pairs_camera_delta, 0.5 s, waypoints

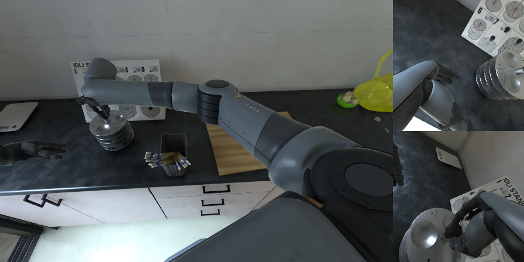R -376 -77 658, 0 64 77, -85 -41 33, 12, tips 15 26 123, 25 65 125, 6 44 69, -13 40 61. L -499 77 593, 81 25 54, 52 14 -84, 96, tips 17 13 122, 29 -106 123, 6 -107 125, -18 -107 121. Camera 655, 0 -64 -77

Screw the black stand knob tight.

R: position x=+2 y=+1 z=+0 rotation rx=-0.1 ry=+4.9 rz=+6.0 grip=-12 thumb thumb_x=+7 thumb_y=+27 thumb_z=-10 index index_x=-2 index_y=-29 index_z=-13 middle middle_x=+0 middle_y=+0 middle_z=-4 ring ring_x=+0 ring_y=+1 ring_z=-3 | L: position x=+1 y=+0 z=+0
